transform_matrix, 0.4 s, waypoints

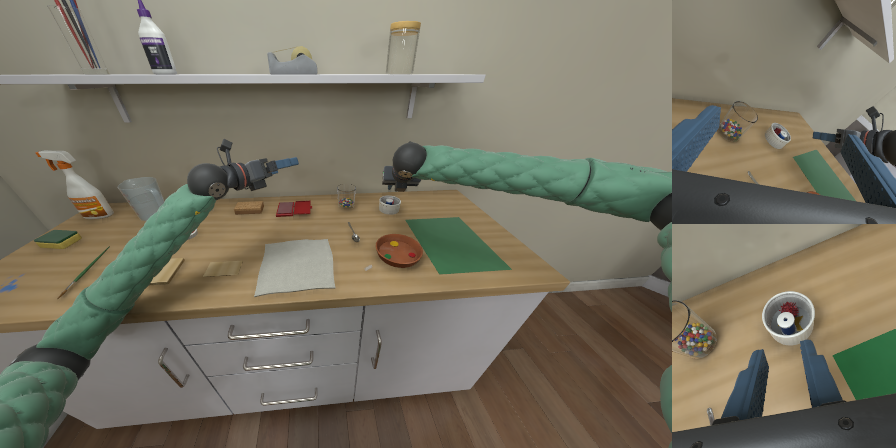R 864 -284 1072, 71 -15 -69, -21 -98 0, 31. L 808 91 1177, 66 -75 -7, -65 -62 44, 110. Camera 151 -9 1407, 83 -7 -56, -9 -100 0
right matrix: 0.673 -0.207 0.710 0.864 -0.143 -0.978 -0.149 -0.284 0.726 -0.001 -0.688 1.072; gripper: 0.031
left matrix: 0.372 -0.650 0.662 0.808 0.244 -0.620 -0.746 0.091 0.896 0.439 -0.072 1.177; gripper: 0.110

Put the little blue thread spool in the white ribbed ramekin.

right matrix: 0.674 -0.208 0.709 0.858 -0.144 -0.978 -0.151 -0.284 0.725 -0.001 -0.689 1.077
left matrix: 0.371 -0.650 0.663 0.808 0.244 -0.620 -0.746 0.091 0.896 0.439 -0.071 1.177
